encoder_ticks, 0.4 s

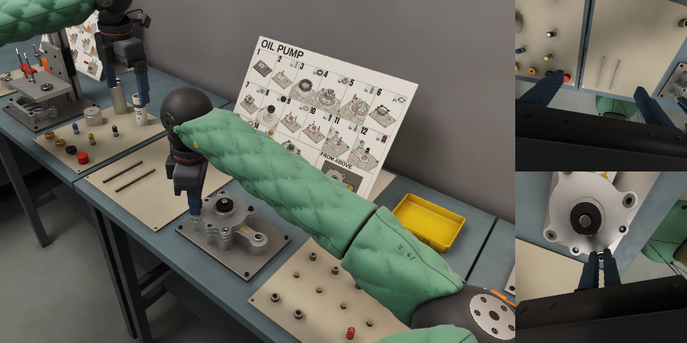R joints 86 23 -79 113 -90 100 142, 628 75 852, 0 0 -100, -79 -62 0, 9. L joints 98 62 -78 110 100 -106 50, 699 361 982, -1 0 -100, 0 -100 0, 110. Torso joints 458. Base. Camera 252 -380 1388, 62 50 -61, 64 -77 3
3029,2308,1146,3337,1024,3185,3665,9,3159,2749,1159,3301,3183,839,2621,110,458,0,0,2048

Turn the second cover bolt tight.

3028,2309,1147,3338,1024,3185,3776,6,3159,2749,1159,3301,3183,839,2621,110,458,0,0,2048
